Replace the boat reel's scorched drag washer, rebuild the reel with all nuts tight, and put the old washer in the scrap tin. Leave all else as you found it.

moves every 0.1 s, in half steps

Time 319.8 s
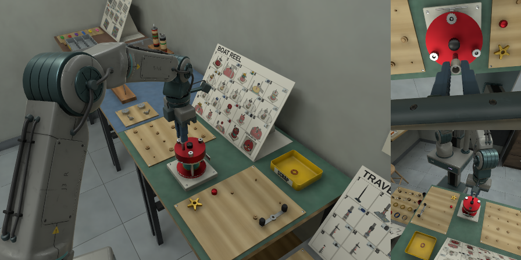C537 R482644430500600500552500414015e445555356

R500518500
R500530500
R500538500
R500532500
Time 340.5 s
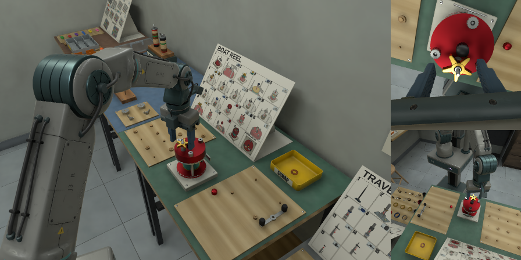C537 R481650430500600500586500449061e448556357

R500500496501390502500
R500500496500390500500
R501500497500392500500
R499500498501392502500
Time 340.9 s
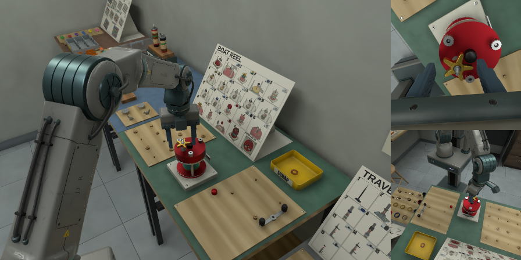C537 R481650430500600500597500524061e452556355

R501500497501390502500
R501500497500390500500
R501500497500392500500
R502500499501392502500
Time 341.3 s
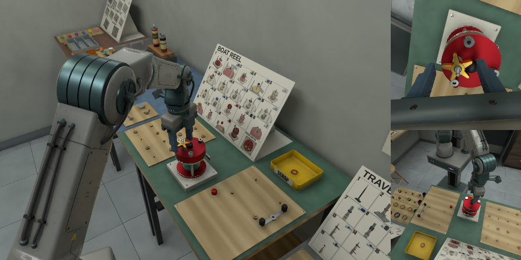C537 R481650429500600500553500585061e458556352

R504500498501392502500
R504498498500390500500e523504492
R502498499500390500500
R503498501501398502500
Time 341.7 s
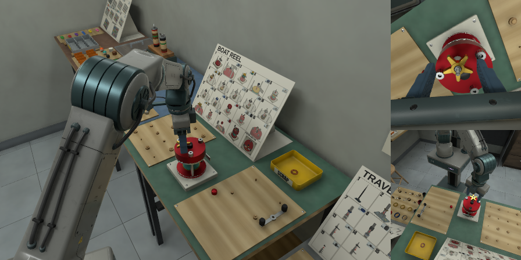C537 R482650429500600500478500598061e464557350

R504500500501434502500
hold
hold
hold
